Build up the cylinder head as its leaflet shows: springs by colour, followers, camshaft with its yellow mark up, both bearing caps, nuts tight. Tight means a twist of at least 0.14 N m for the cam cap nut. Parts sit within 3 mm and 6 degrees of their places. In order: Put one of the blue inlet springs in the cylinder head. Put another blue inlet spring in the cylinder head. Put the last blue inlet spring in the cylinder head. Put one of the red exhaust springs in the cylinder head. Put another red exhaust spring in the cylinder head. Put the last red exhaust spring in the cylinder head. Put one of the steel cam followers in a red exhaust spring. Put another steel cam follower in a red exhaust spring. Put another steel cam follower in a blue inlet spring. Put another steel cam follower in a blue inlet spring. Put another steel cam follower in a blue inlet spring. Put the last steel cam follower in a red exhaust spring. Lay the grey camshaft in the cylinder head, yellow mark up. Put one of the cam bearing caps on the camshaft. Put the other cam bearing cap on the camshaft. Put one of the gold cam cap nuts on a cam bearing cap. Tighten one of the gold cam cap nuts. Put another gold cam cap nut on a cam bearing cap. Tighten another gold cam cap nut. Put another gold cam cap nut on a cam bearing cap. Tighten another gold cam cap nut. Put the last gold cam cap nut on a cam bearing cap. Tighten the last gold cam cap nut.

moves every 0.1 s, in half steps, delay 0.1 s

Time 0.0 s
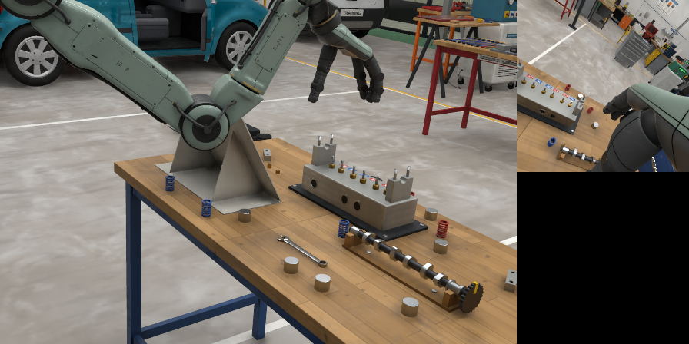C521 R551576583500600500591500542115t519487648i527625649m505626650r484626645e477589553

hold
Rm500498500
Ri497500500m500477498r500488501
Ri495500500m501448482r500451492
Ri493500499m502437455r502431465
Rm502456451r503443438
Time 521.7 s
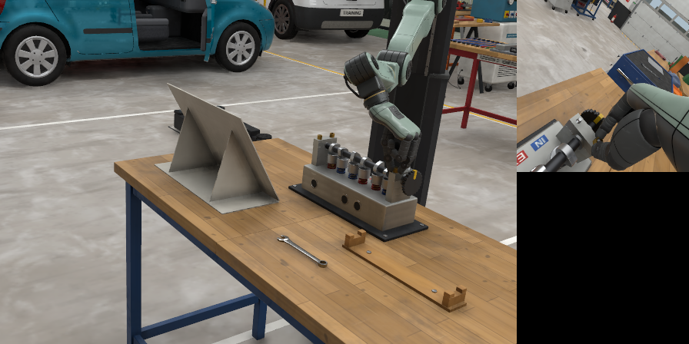C521 R597628616501600500578499438000t519542649i523568650m508552582r486548573e606582708

R500500500500524500500m501500496r500501497
R499500502500532500500
R500500500499532502500t506530488m500501497r500501497
R500500500499532502500
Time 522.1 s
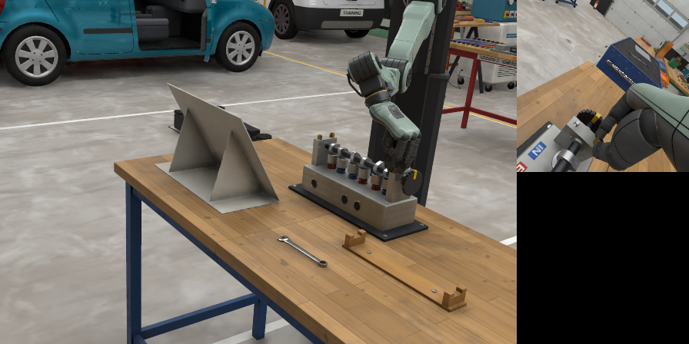C521 R597628616501600500565500424000t517543648i523567650m509552578r486550569e608588711

R498500499500532500500
R498500499500532500500t509530488i504473487m500501499r500502499
R498500499500532500500
R498500499500532500500
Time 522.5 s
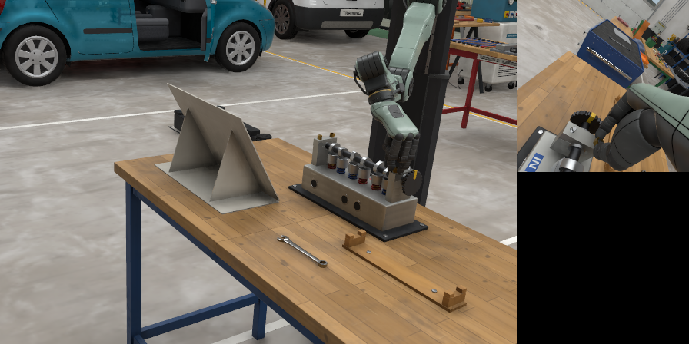C521 R597628616501600500545499411000t516543648i522567650m508553576r486551567e612596715

R498500499499532502500
R498500499501532503500
R498500499502532501500
R496500499500532500500t512530488
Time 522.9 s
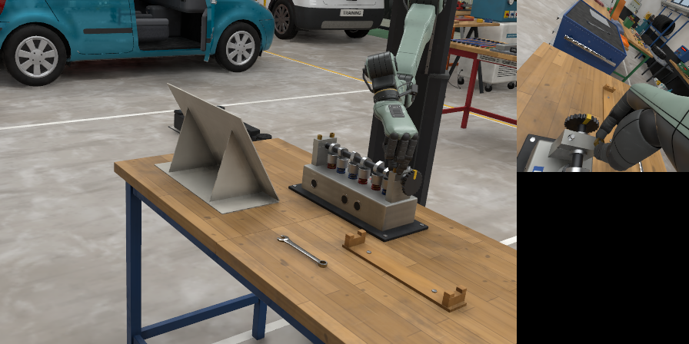C521 R597628616501600500522500403000t514542648i522567650m508554576r486552567e616601718

R496500499499530502500
R496500501499520502500t516530488
hold
hold
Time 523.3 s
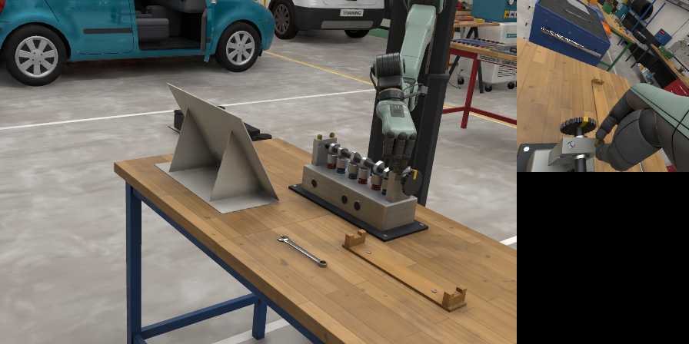C521 R597628616501600499506499400000t512543648i522567650m508554576r486552567e619604720

hold
Rt513523492i503480492
Rt505508498i501493498
Rt500499500i500501500
R496500499
R498500499502500501500t500499500
Ri500500499
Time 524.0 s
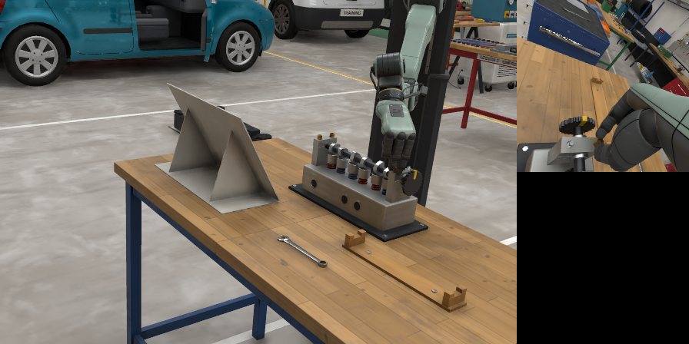C521 R596628616501600499505499400002t513541648i522569650m508554576r486552567e619604720

Rt500497500i500502500
R500500500t502494500i499506500m500499503r500498503
Rt504496500i498507500m500500505r500497507
Rt505498500i499504500m500497507r500497508
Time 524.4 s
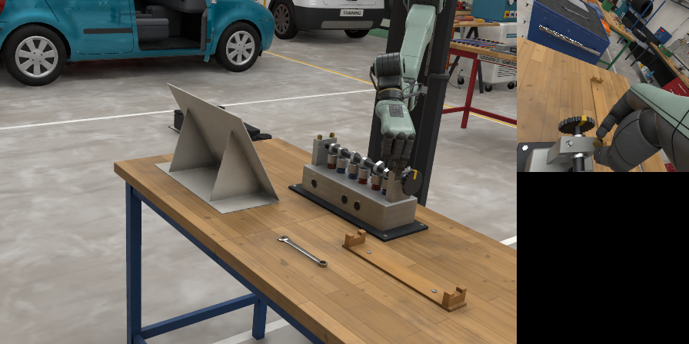C521 R596628616501600500505500400006t514538648i522572650m508553577r486551568e619604720

R500500500500498500500m500499508r500499507
R500500500500492500500t502501500m500501505r500500505
R500500500500484500500m500502504r500500504
R499500502500476500500m500500503
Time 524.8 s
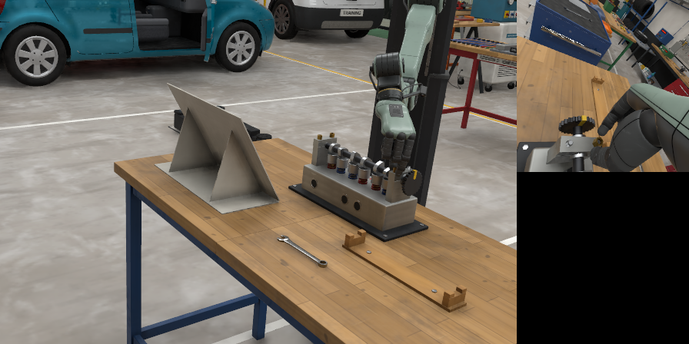C521 R596628616501600500508500400009t518536648i521576650m508552586r486549577e618604720

R499500502500468500500m500500502
R500498500500462500500m500500502
R500498500500460500500
R500498500500462500500
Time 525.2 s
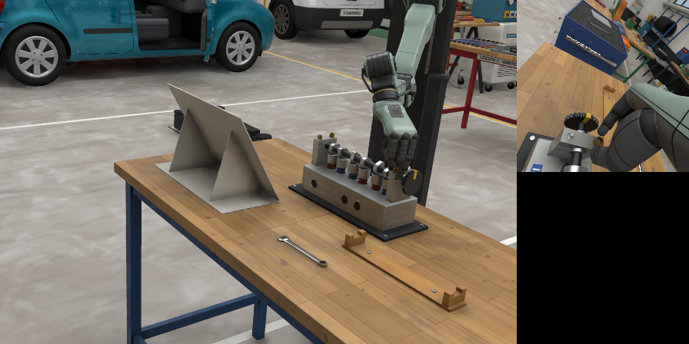C521 R596628616500600500531500405008t519537648i521576650m508553589r486549580e615600718

R499498502501464498500
R502498501501472498500
R502500501500482500500
R502500501500490500500
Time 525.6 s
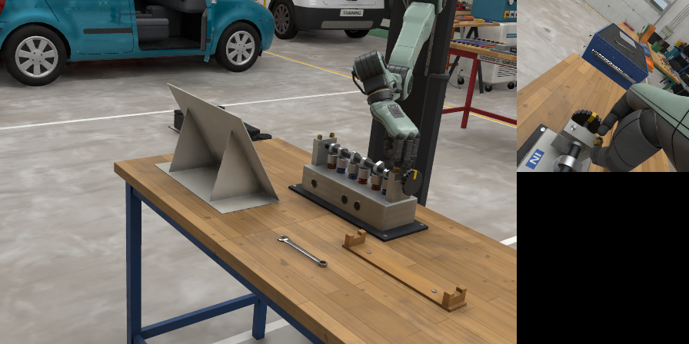C521 R596628616500600500555500416008t519537648i521576650m508553589r486549580e611593714

hold
hold
R498500499i500499500
Rt501504500i500496500
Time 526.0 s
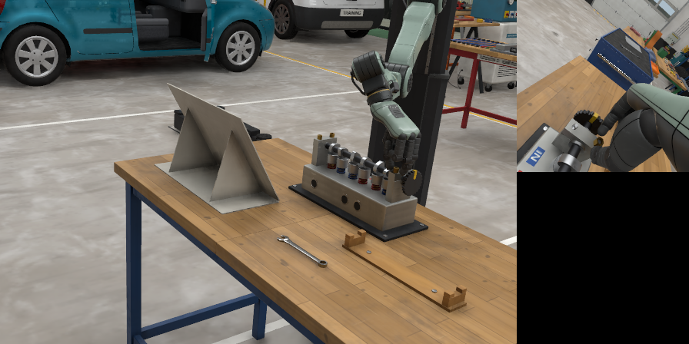C521 R597628616500600500558500419008t519537648i521576650m508553589r486549580e610592713

Ri500496500
Ri500495500
Rt500503500i500495500
Rt500498500i500495500
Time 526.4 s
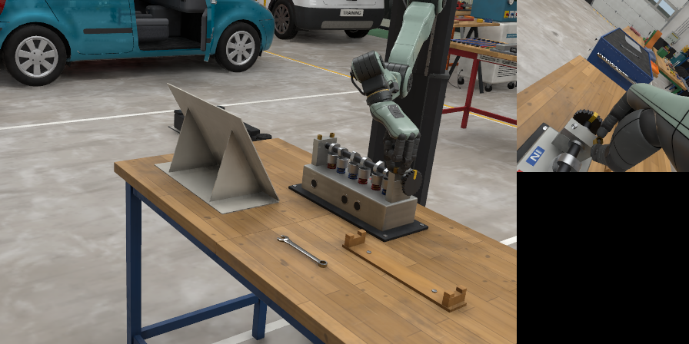C521 R596628616500600500558500419003t519540648i521571650m508553589r486549580e610592713

Rt500499500i500499500
Rt502514496i503486495m500500498r500500498
Rt503529489i505472487m500499496r500500496
Rt505538482i508463479
R499500502m500500496r500500497
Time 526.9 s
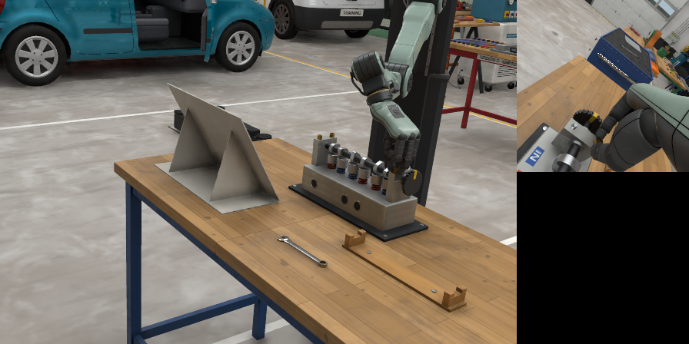C521 R596628616500600500558500419000t520542648i523568650m508552587r486549578e610592713

Ri506463480m500500496r500500497
Rt505537483m500500496r500500497
Rm500500496r500501497
Rm500500496r500501497
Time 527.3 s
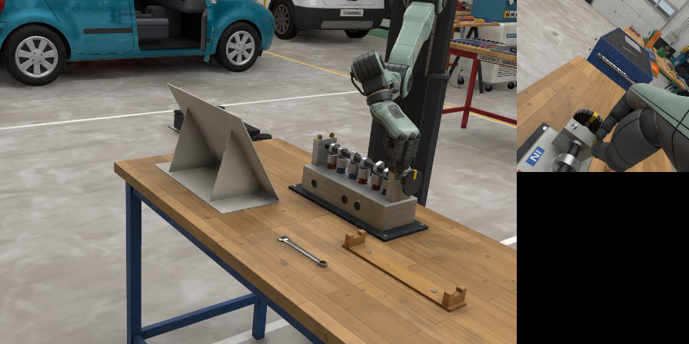C521 R596628616500600500558500419000t519543648i522568650m508552582r486549573e610592713

hold
Rm500501497r500501497
hold
hold
